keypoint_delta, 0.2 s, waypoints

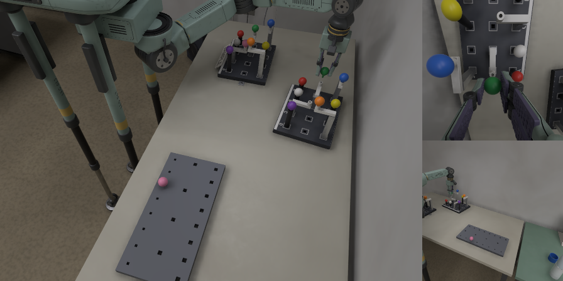R 389 719 894, 0 100 0, -92 0 39, 27. Base. Camera 876, -1 78 63, 100 1 0

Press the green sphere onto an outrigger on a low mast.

R500499499475501511524501490 B500500500
